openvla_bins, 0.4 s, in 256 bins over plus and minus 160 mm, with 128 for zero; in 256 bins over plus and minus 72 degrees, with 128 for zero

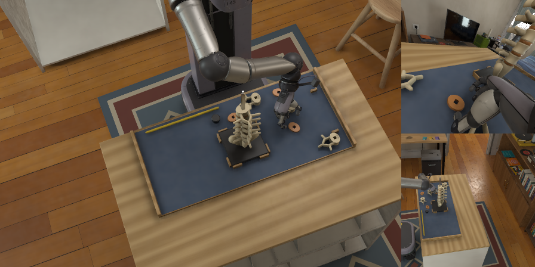R 305 -41 1826, 40 65 65, -69 68 -26, 34, tips 13 7 96, 13 71 95, 5 37 62, -8 34 56. Base. Camera 2475, -7 -43 -90

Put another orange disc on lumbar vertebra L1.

138 141 141 128 128 129 67 128 131 128 128 126 128 129 128 128 127 128 128 128 128 128
